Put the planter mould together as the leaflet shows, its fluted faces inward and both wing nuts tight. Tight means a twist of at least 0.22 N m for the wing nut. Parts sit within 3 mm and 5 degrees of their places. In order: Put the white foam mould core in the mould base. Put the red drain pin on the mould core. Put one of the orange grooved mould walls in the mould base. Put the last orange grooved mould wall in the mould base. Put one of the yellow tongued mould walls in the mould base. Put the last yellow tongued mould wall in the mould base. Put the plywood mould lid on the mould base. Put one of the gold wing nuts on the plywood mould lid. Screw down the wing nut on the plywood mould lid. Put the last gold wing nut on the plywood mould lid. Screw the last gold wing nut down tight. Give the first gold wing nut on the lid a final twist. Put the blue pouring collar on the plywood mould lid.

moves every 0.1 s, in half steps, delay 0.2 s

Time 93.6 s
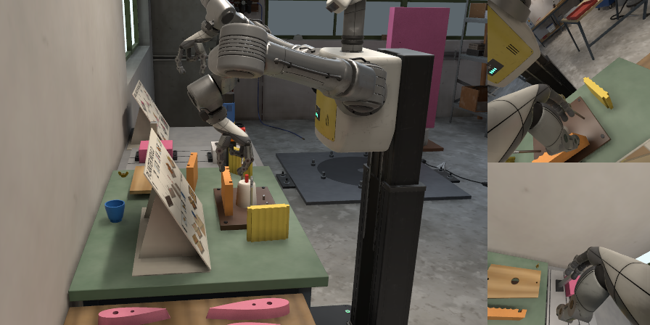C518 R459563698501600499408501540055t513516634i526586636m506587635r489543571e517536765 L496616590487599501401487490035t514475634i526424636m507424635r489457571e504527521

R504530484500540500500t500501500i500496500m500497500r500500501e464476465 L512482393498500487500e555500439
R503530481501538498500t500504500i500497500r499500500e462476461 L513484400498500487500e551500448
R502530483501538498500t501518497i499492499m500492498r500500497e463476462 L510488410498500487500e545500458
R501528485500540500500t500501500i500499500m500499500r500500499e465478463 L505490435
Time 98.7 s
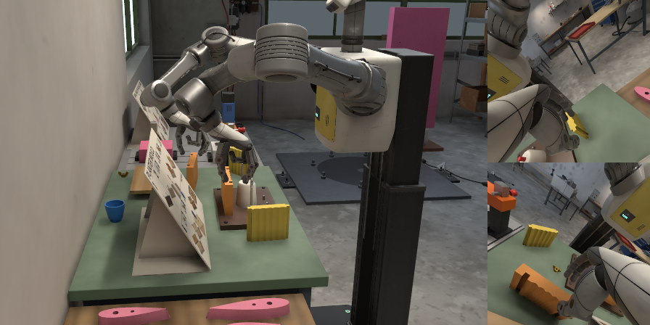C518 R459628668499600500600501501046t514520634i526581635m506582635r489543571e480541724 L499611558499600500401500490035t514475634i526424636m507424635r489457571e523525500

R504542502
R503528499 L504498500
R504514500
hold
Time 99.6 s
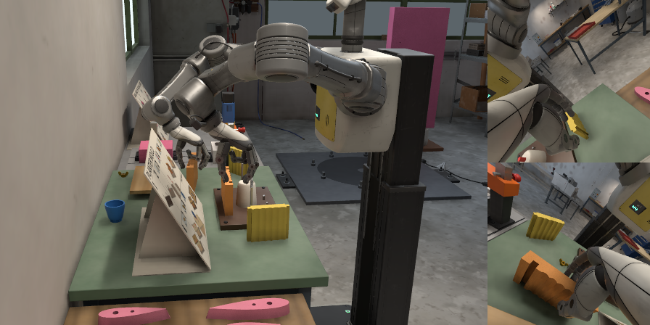C518 R459640669499600500600501501046t514520634i526581635m506582635r489543571e479549723 L499611558499600500401499490035t514475634i526424636m507424635r489457571e523525500

Rt501504500i500495500m500496500
Rt500503500i500495500m500496500
Rt500503500m500496500
Rt500503500i500495500m500496500
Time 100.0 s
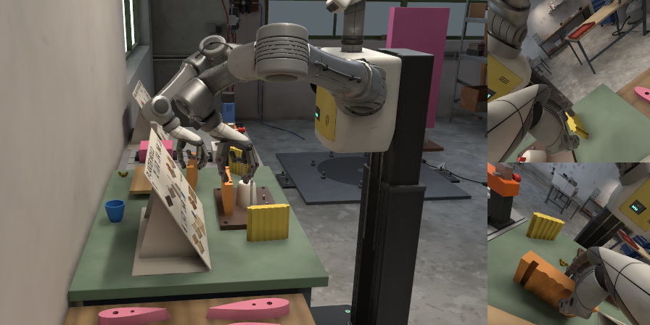C518 R459640669499600500600501501037t514524634i526577635m506578635r489543571e479549723 L499611558499600500401500490035t514475634i526424636m507424635r489457571e523525500

Rt500503500i500495500m500496500
Rt501503500i500495500m500496500
Rt501503500i500495500m500496500
Rt501503500i500495500m500496500
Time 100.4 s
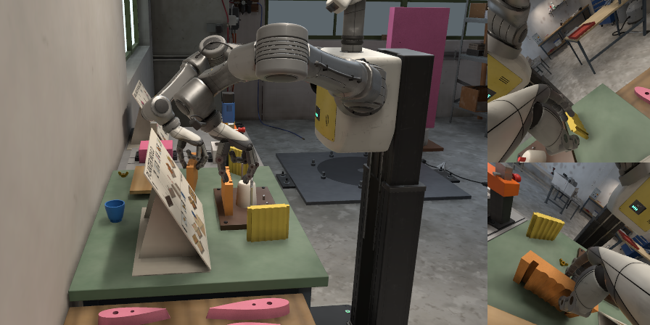C518 R459640669499600500600501501027t515528634i526570635m506572635r489543571e479549723 L499611558499600500401500490035t514475634i526424636m507424635r489457571e523525500

Rt500499500i500501500m500496500
Ri500501499m500496500
Rm500495500
Rt501513497i499493498m500496498r500500499
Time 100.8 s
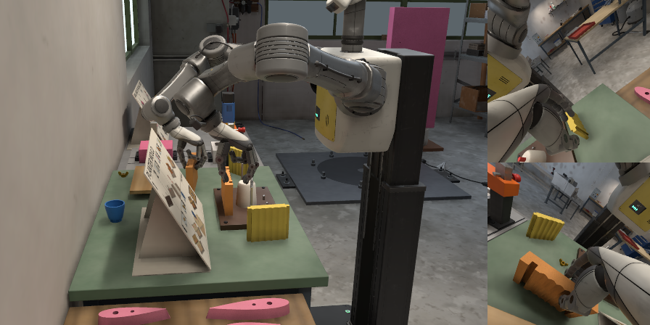C518 R459639669499600500600501501022t515529634i526567636m506568635r489543571e479549723 L499611558499600500401500490035t514475634i526424636m507424635r489457571e523525500

Rt503526493i498487497m500492496r500500497
Rt504534488i497483495m499487493
R502496501t503531488r500500497
R502478501t503531488i497482493m499485492r500500497
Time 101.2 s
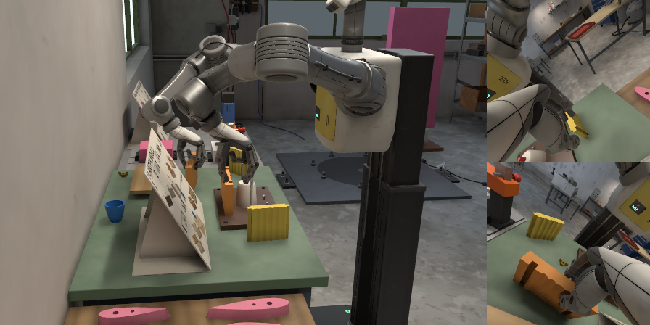C518 R459640669499600500600501501019t515531634i526566635m507566635r489543570e479549723 L499611558499600500401500490035t514475634i526424636m507424635r489457571e523525500

R503454499t503531488r500500497
R503424499498502499500t503531488m500485493r500500497
R504404500t503531488r500501497e510448507
R505390498500500500500t503531488r500501497e512438504
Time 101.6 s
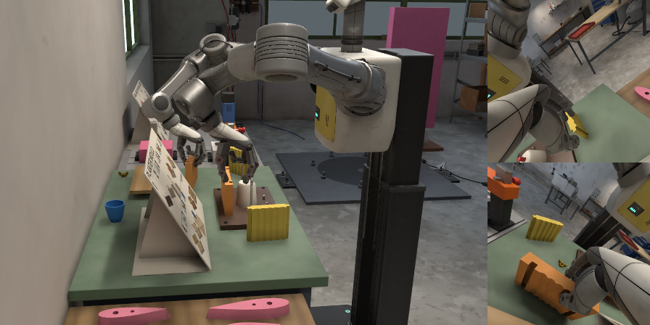C518 R459636669499600500600501501018t515532634i525566635m506566635r489544566e480546724 L499611558500600500401500490035t514475634i526424636m507424635r489457571e523525500

R506386497t503531488r500501497
R516388491t503531488
R530394482501498498500t503531488r500501498
R550410466t503531488
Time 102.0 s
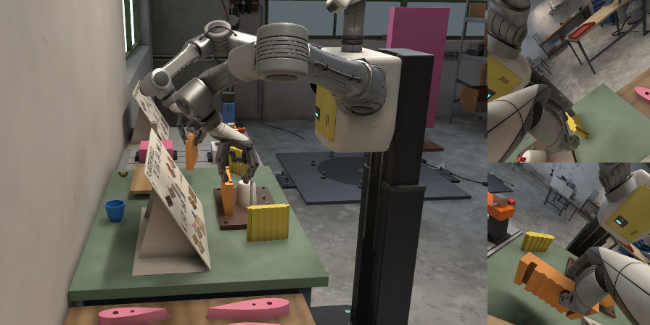C518 R460615669499600500600501501018t515531634i525566635m506566635r489545562e483534726 L499611558500600500401500490035t514475634i526424636m507424635r489457571e523525500

R568428450501496498500t502531488r500502499
R580454439501496498500t502531488e501468478
R586476433498496499500t502531488e494478469
R591490431498496499500t502531488e489486465
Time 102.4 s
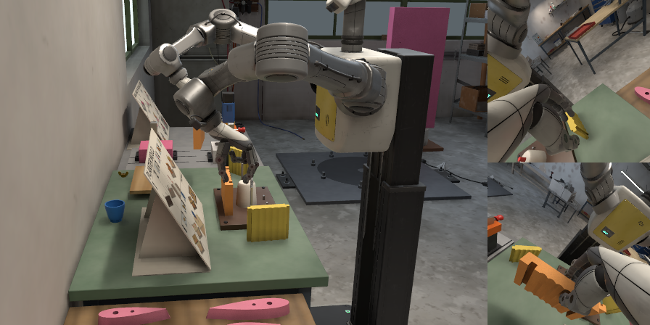C518 R469596662499600500600501502018t515531634i525566635m506566635r489546560e486524727 L499611558500600500401500490035t514475634i526424636m507424635r489457571e523525500

R594496430499494497500t502531488
R593500432499494497500t502531488
R592502434t502531488
R592502434498496499500t502531488
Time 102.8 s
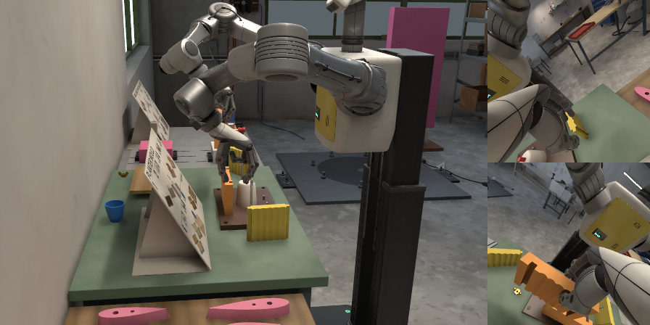C518 R487593648499600500600501506018t515531634i525566635m506566635r489547560e485519720 L499611558500600500401500490035t514475634i526424636m507424635r489457571e523525500

R593502432498496499500t502531488
R593514432498494499500t502531488
R590530433t502531488e479508416
R577554441498496499500t502531488m500486493e478522418
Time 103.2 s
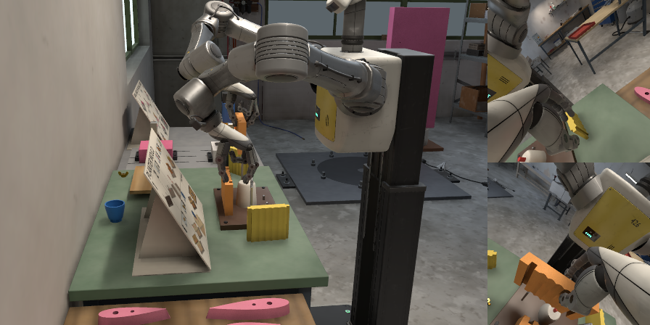C518 R505593635499600501600501509018t515531634i525566635m506566635r489547560e481518708 L499611558500600500401500490035t514475634i526424636m507424635r489457571e523525500

R561576453t502531488e477542424
R541596470496498498500t502531488e476564439
R525604484t502531488e478570456
R512598495t502531488m498486494
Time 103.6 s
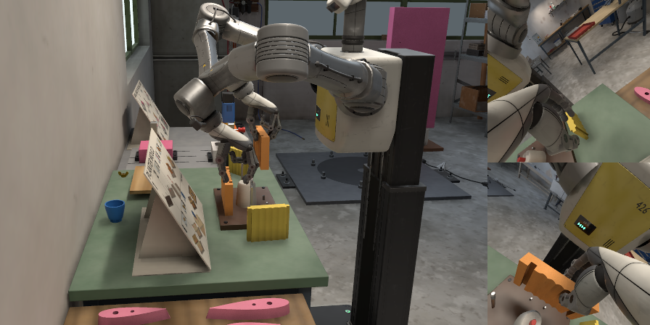C518 R520603622498600501599501512018t515531634i525566635m507566635r489547560e477521691 L499611558499600500401500490035t514475634i526424636m507424635r489457571e523526500

R506582501t502531488
R504564502t502531488
R504546502t502531488
R502524501t501531488
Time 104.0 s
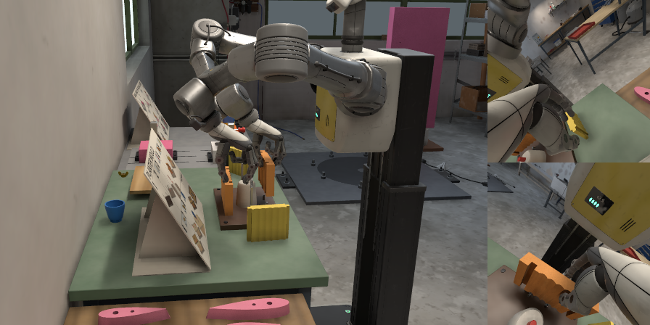C518 R523621620499600500599501512018t515531634i525566635m507566635r489547560e474534683 L499611558500600500401500490035t514475634i526424636m507424635r489457571e523525500

R501508503t501531488
Rt501531488i497482493
Rt501531488
R504498502502500501500t501531488
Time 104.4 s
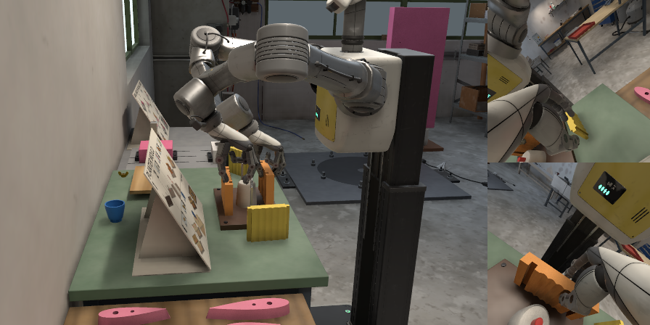C518 R523629620499600500599501512018t515531634i525566635m506566635r489547560e473538682 L499611558499600500401499490035t514475634i526424636m507424635r489457571e523525500

R504500502506498501500t501531488
R504502502510496503500t501531488i498481493
R504504502t501531488
R504506502t501531488
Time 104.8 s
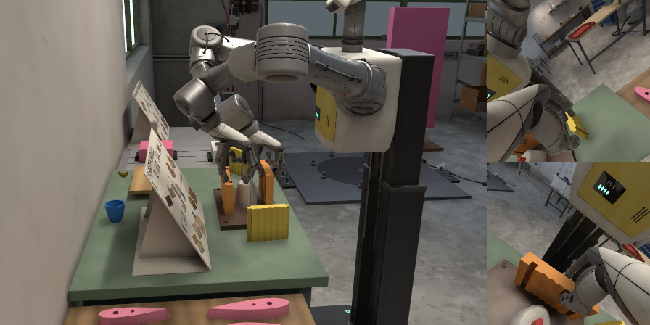C518 R523629620499600500599501512018t515531634i525566635m506566635r489547560e473538681 L499611558499600500401500490035t514475634i526424636m507424635r489457571e523525500

R503506504t501531488i497482493
Rt501531488
Rt500531488
Rt500531488
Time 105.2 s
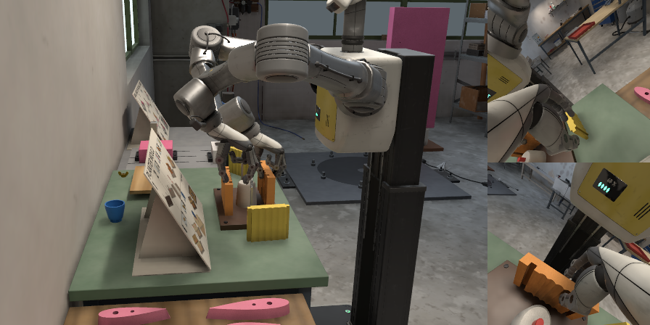C518 R524630620498600504599501514018t515531634i526565636m506566635r489547560e473538678 L499611558499600500401500490035t514475634i526424636m507424635r489457571e523525500

Rt500531488
R502500501503502499500t500531488
R501502503503504499500t500531488
R501506503t500531489
R501508503t500531489
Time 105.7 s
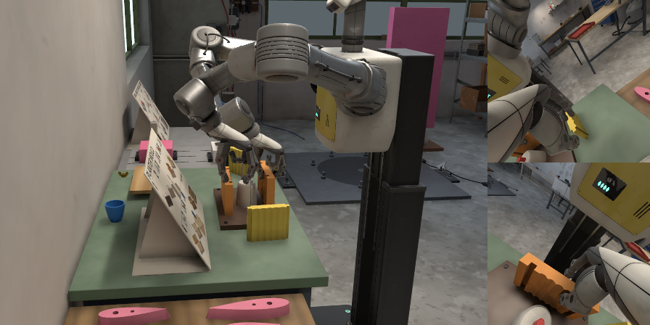C518 R524631620498600505599501513018t515531634i526565636m506566635r489547560e473538678 L499611558499600500401500490035t514475634i526424636m507424635r489457571e523525500

R502506501t500531488
Rt500531488
Rt500531488m500487494
Rt500531488
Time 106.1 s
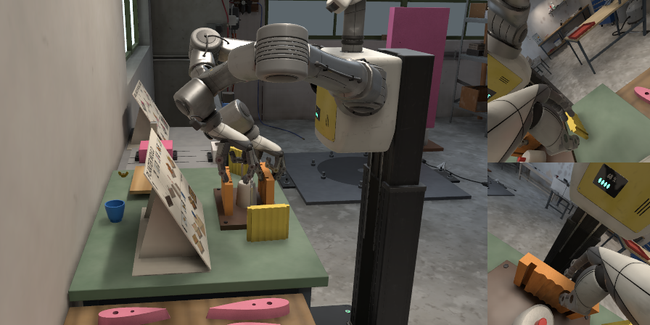C518 R523632620499600506599501512018t515531634i526565636m506565635r489547560e473540678 L499611558499600500401500490035t514475634i526424636m507424635r489457571e523525500

R503500504t500531488
R504506502t500531488
R502512501t500531488
R502514501t500531488
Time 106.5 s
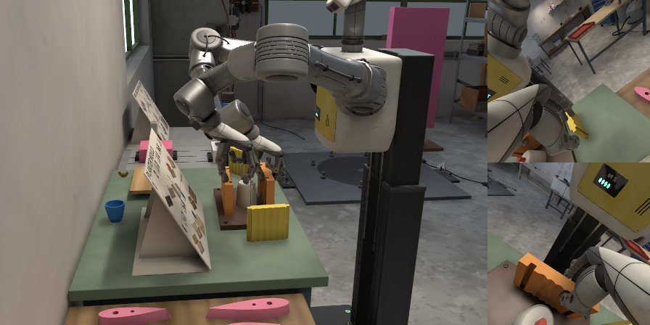C518 R524633620498600505599501512018t515531634i526565636m507566635r489547560e473540678 L499611558499600500401500490035t514475634i526424636m507424635r489457571e523525500

R504512502t500531488
R504506502t500531488
Rt500531488i497482492
Rt500531488
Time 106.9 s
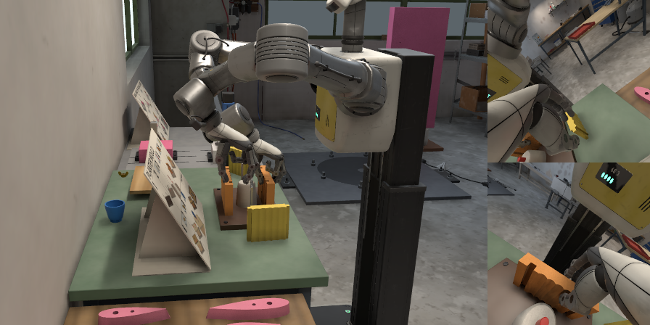C518 R524635620498600505599501512018t515531634i526565635m507565635r489547560e473542677 L499611558499600500401500490035t514475634i526424636m507424635r489457571e523525500

Rt500531488
Rt499524492i497486495m500490496
Rt500508498i499495499m500497499
Rt500499500i500501500m499500500
R501504503m499501500
Ri500501500m500501500
Rt500500499i500501500m500501500
Rt500498500i500503500m500503500
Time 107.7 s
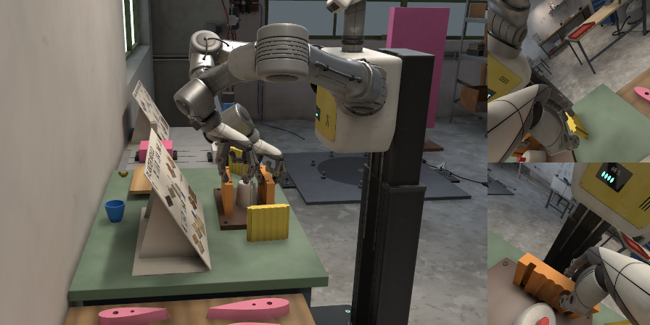C518 R524636620498600505599501512022t515529634i527567635m506567635r489547560e473542677 L499611558499600500401500490035t514475634i526424636m507424635r489457571e523525500

Rt499494500i500508500m500508500r500499503
Ri499509500m500509500r500497506
Rt500498500i499506500m500505500r500497507
Rr500498507
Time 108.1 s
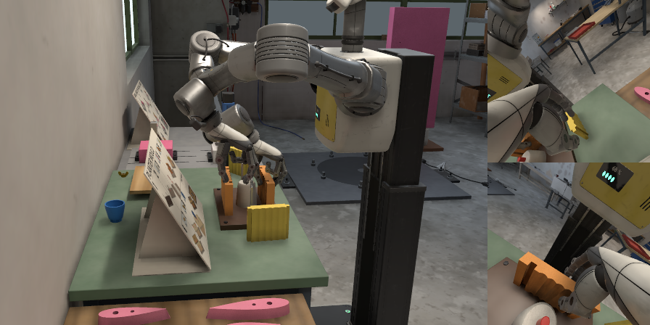C518 R524636620499600505599501512028t515527634i527570635m506571635r489547561e473542677 L499611558499600500401500490035t514475634i526424636m507424635r489457571e523525500

hold
Rt500501500r500500503
hold
Rr500500501
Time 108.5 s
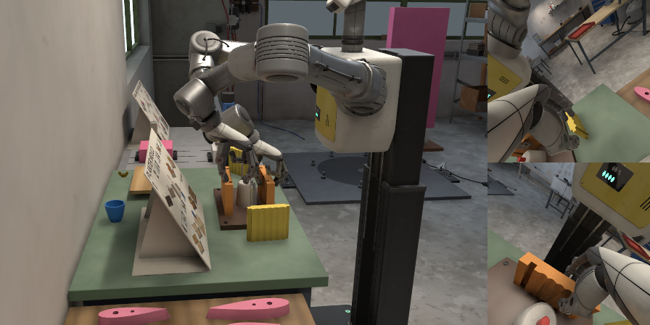C518 R524636620499600506599501512035t514525634i526576635m506576635r489543570e473542677 L499611558499600500401500490035t514475634i526424636m507424635r489457571e523525500

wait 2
R504472502t499497500i500504500m500504500
R502442505t499495500i500505500m500506500
R498418521498496499500
R492414541498492499500
R481428569496486500500
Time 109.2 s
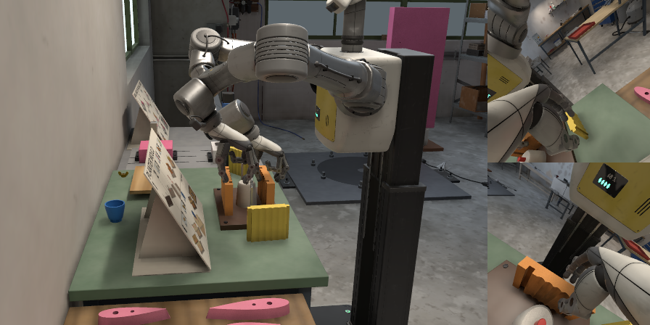C518 R524630620498600505599501513041t514523634i526580635m506580635r489543571e473538678 L499611558500600500401500490035t514475634i526424636m507424635r489457571e523525500

R476452591494480499500
R471474605493478496500
R471488609495476497500e520490606
R470494611495476497500e527490605
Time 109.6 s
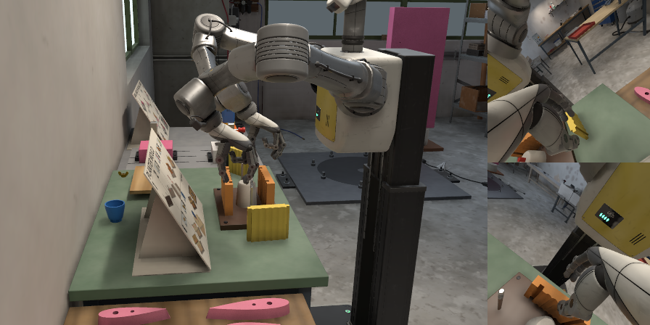C518 R521617630498600502598501519045t514520634i526581635m506582635r489543571e475528694 L499611558499600501401500490035t514475634i526424636m507424635r489457571e523525500

R472496612495476497500e534490607
R471498614495476497500
R469502613495476497500
R470502611495476497500
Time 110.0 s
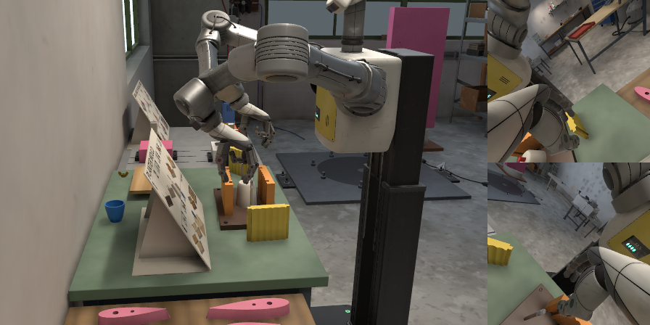C518 R514614654501600496593501537045t514520634i526581635m506582635r489543571e481526717 L499611558499600501401500490035t514475634i526424636m507424635r489457571e524526500

R471502609496476495500
R473500610497476496500
R472500612497476496500e561496573
R470504611497476496500e562492570
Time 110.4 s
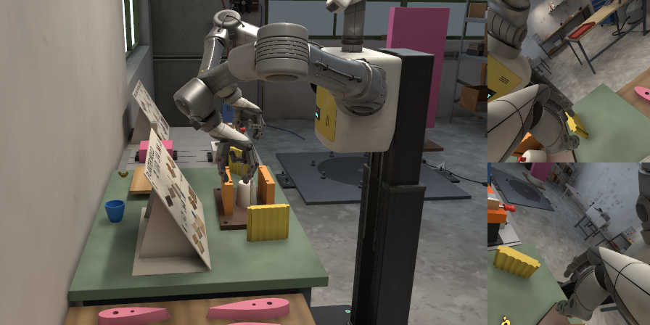C518 R508615676504599490585501552045t514520634i526581635m506582635r489543571e492527738 L499611558499600500401500490035t514475634i526424636m507424635r489457571e523525500

R469510608497476496500e556502557
R472524599497478496500e545510547
R478538583497482496500e529516531
R488552552501488498500
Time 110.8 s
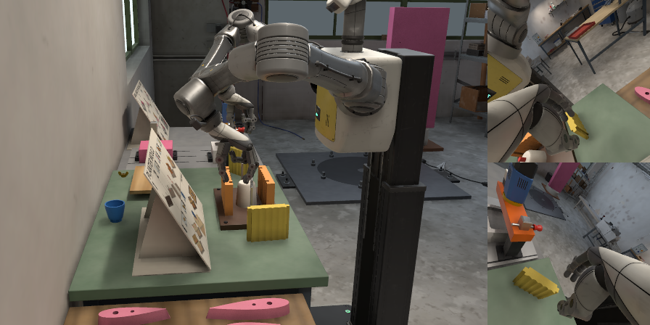C518 R502615695509599488577501564046t514520634i526581635m506582635r489543571e505526753 L499611558499600500401500490035t514475634i526424636m507424635r489457571e523526500

R497554523
R500536504502498501500
R503512499
hold
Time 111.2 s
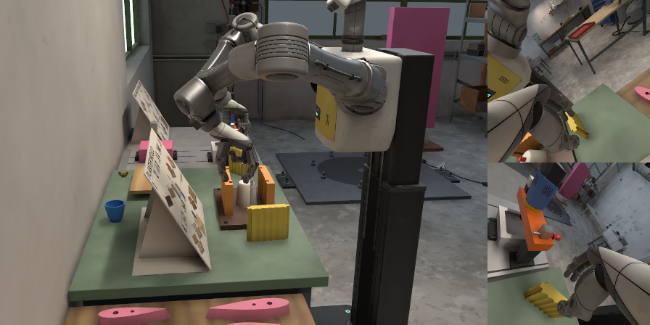C518 R498625710513598487570501572046t514520634i526581635m506582635r489543571e508530757 L499611559499600500401499490035t514475634i526424636m507424635r489457571e523525500

hold
R502518496
R500536496500502500500
R500548496
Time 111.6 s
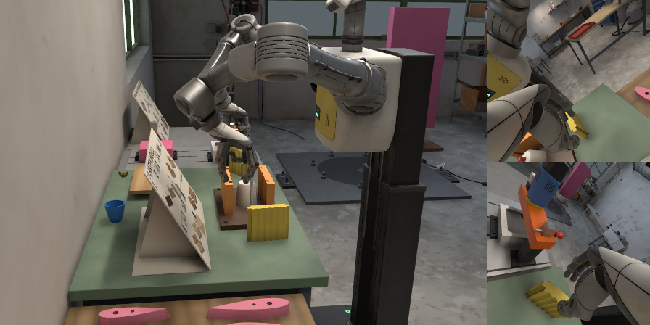C518 R499627710512598487570501572046t514520634i526581635m506582635r489543571e508531757 L499611558499600500401499490035t514475634i526424636m507424635r489457571e523525500

R500546500
R502540501
R502528501
R501514498
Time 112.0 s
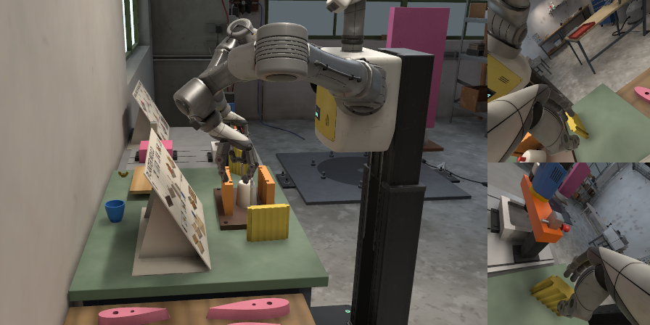C518 R498635709513598487570500571046t514520634i526581635m506582635r489543571e504536755 L499611558500600500401500490035t514475634i526424636m507424635r489457571e523525500

hold
R503498499
hold
Rt500503500i500498500m500498500
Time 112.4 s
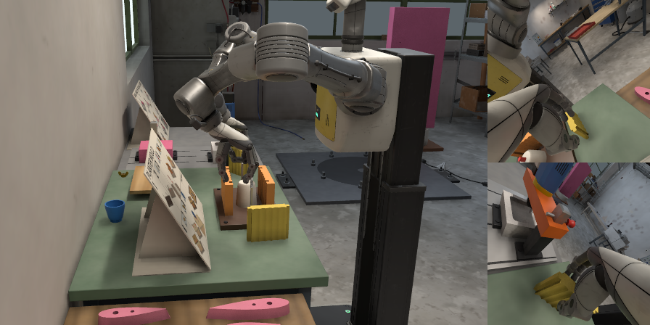C518 R498639709512598487570501571046t514520634i526581635m506582635r489543571e502538754 L499611558499600500401500490035t514475634i526424636m507424635r489457571e523525500

Rt501506500i500495500m500495500
Ri500495500m500495500
Rt501504500i500495500m500495500
Rt501503500i500495500m500495500
Rt500503500i500495500m500495500
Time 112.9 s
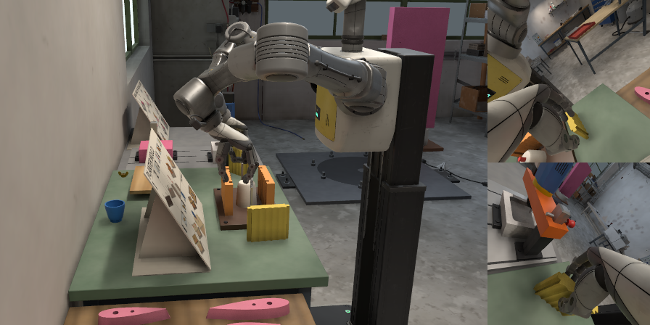C518 R498639709512598487570501571035t514526634i526576635m506577635r489543571e502538755 L499611558499600500401500490035t514475634i526424636m507424635r489457571e523525500

Rt501503500i500495500m500495500
Rt501503500i500494500m500495500
Rt501504500i500494500m500495500
Ri500494500m500495500
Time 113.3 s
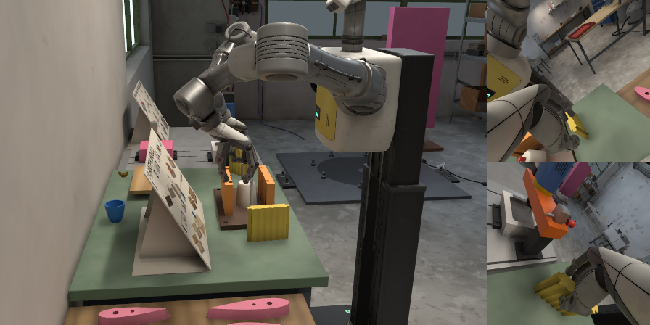C518 R498639709512598487570501571026t515529634i526570636m506571635r489543571e502538755 L499611558500600500401500490035t514475634i526424636m507424635r489457571e523525500

Rt500499500i499500500m500495500
Rt501507498i499496498m500497498
Rt502520494i498490496m500493496r500500497
Rt503532489i498485495m500488494
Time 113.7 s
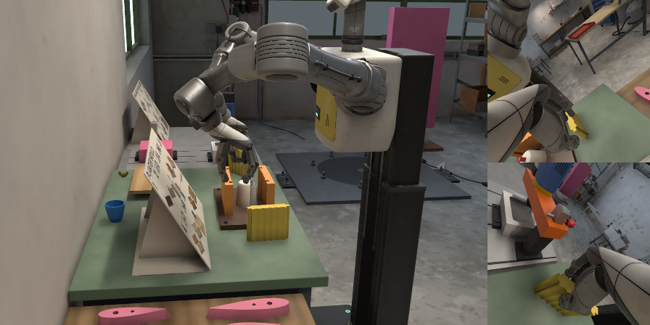C518 R498639709512598487570501571022t515528634i526567636m506566636r489543571e502538755 L499611558499600500401500490035t514475634i526424636m507424635r489457571e523525500

Rt503533488i497484495m499486494r500500497
R503494499t503532488i497483494m499486493r500500497
R503478499t503531488m499485493r500500497e502484496
R503456499t503531488r500500497
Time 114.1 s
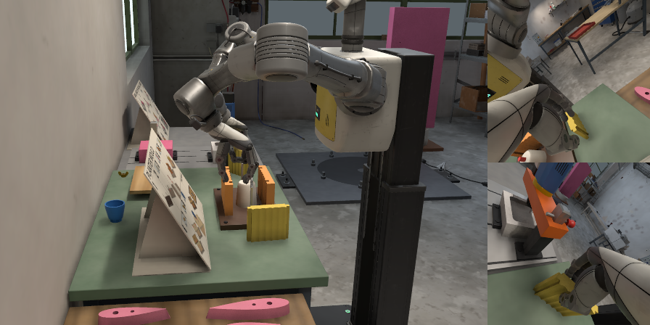C518 R498639709512598487570501571018t516532634i526566636m507566635r489543568e502538755 L499611558500600500401500490035t514475634i526424636m507424635r489457571e523525500

R501428498t503531488r500501497
R502408496t503531488r500501497
R502394496t503531488r500501497
R503388495502498501500t503531488r500501498
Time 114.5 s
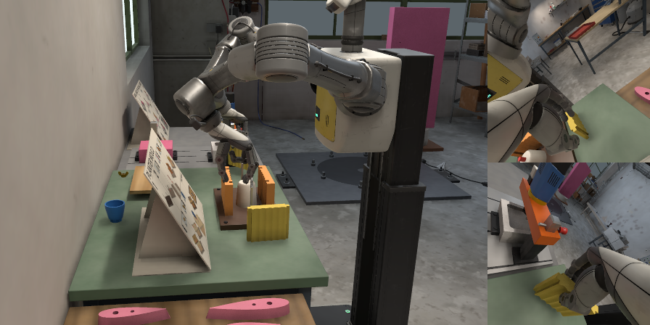C518 R498629709512598487570501571018t516532634i526566636m507566635r489544564e505533756 L499611558500600500401500490035t514475634i526424636m507424635r489457571e523526500

R501388482502494501500t503531488r500501498e520452497
R500396462502488501500t503531488r500501499e498454478
R504412437503480499500t503531488r500501499e469458456 L501500498
R508430418504472502500t503531488
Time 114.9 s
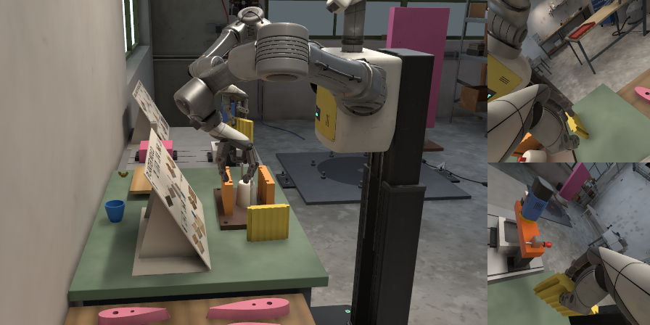C518 R498609708511599487569502572018t516532634i526566636m507566635r489545561e513524759 L499611559500600500401500490035t514475634i526424636m507424635r489457571e523526500

R509452403504466502500t503531488
R508470396503462504500t503531488
R507486393501460503500t503531488e423476386
R507496393501462503500t503531488e428480380
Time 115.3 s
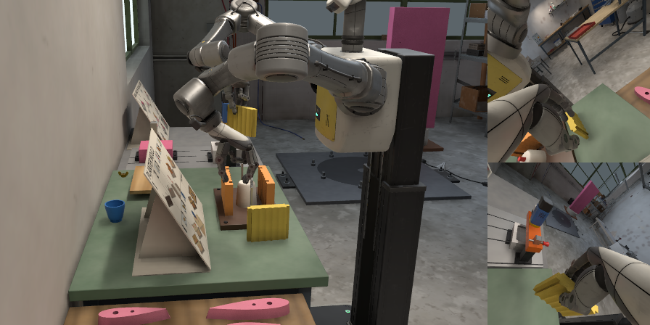C518 R499595693511599492555501584018t516532634i526566636m507566635r489546560e505516747 L499611558500600500401500490035t514475634i526424636m507424635r489457571e523526500

R507500393500462504500t503531488e436484373
R507500393500462504500t503531488
R507500393499462506500t503531488
R508504396499462506500t503531488
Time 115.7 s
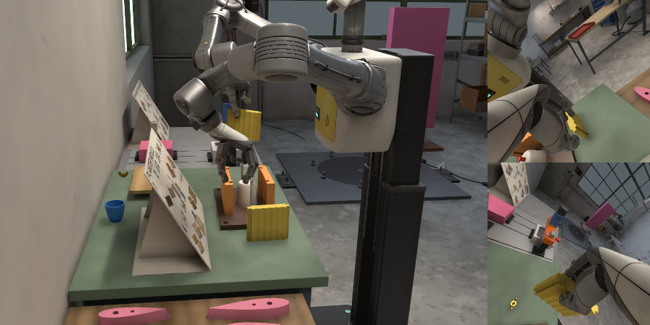C518 R500593669510599497527500596018t516532634i526566636m507566635r489546560e490511723 L499611558500600500401500490035t514475634i526424636m507424635r489457571e523526500

R508512396497462505500t503531488e477498374
R506520399498462504500t503531488
R505534419498470504500t503531488
R505546448498482504500t502531488
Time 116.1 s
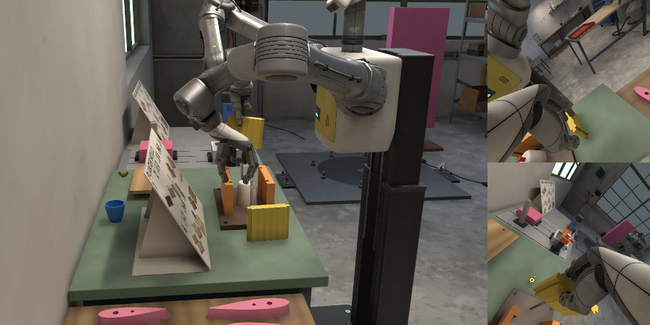C518 R501595647507600500500500600018t516532634i526566636m507566635r489546560e483510697 L499611558500600500401500490035t514475634i526424636m507424635r489457571e523525500

R502548479497492501500t502531488
R500540496497496501500t502531488
R501524503t502531488
Rt502531488
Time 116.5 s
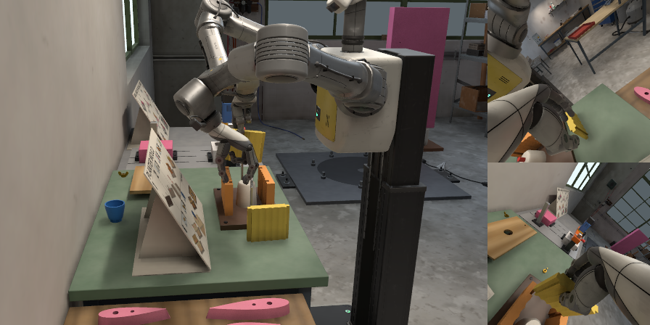C518 R502604637506600501488500599018t516532634i526566636m507566635r489546560e480515680 L499611558499600500401500490035t514475634i526424636m507424635r489457571e523525500

Rt502531488
Rt502531488
Rt502531488
R502502505497502501500t502531488
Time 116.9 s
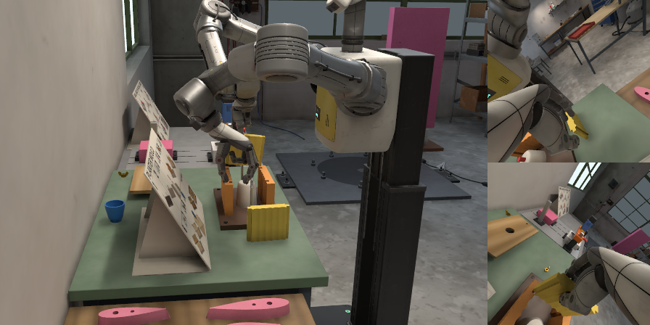C518 R502606637505600500487500599018t516532634i526566636m507566635r489546560e479517679 L499611558499600500401499490035t514475634i526424636m507424635r489457571e523525500

R502506508t502531488i498484494
Rt502531488
Rt502531488
Rt502531487
